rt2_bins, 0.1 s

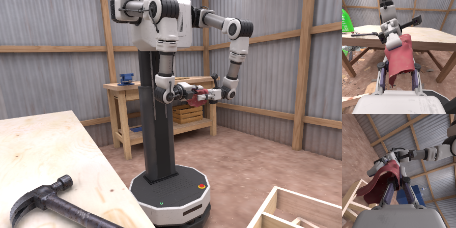R 363 4 931, -17 98 0, 38 7 92, 2. L 355 -7 892, 5 -100 0, -100 -5 0, 38. Camera 1146 -615 1035, -84 49 -22, 51 86 -6

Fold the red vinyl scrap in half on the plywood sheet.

0 128 128 128 124 153 128 250 128 129 127 128 128 131 155
